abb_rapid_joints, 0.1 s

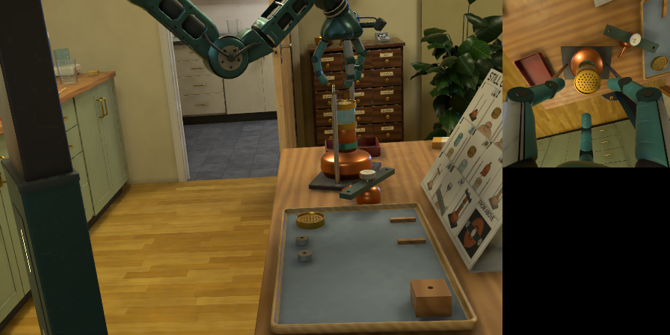R joints 14 35 95 13 -92 165, 585 -101 253, 0 0 -100, -99 -10 0, 76, tips 0 -46 152, 40 23 152, -40 23 152. Torso joints 843. Base. Camera -284 -1184 484, 46 83 -30, 86 -50 -9
MoveAbsJ [14.0,35.5,95.2,12.5,-92.4,164.8], vmax, fine, tool0;
g_MoveTo 75.7;
Set_thumb [0.0,-46.4,152.4];
Set_index [39.8,23.0,152.3];
Set_middle [-39.9,23.0,152.4];
Set_torso [842.7];
Set_base [0.0,0.0,0.0];

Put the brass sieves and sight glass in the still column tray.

MoveAbsJ [14.1,33.5,93.6,12.6,-88.7,164.0], vmax, fine, tool0;
g_MoveTo 76.1;
Set_thumb [0.0,-46.6,152.7];
Set_index [39.8,23.6,152.4];
Set_middle [-40.3,22.9,152.5];
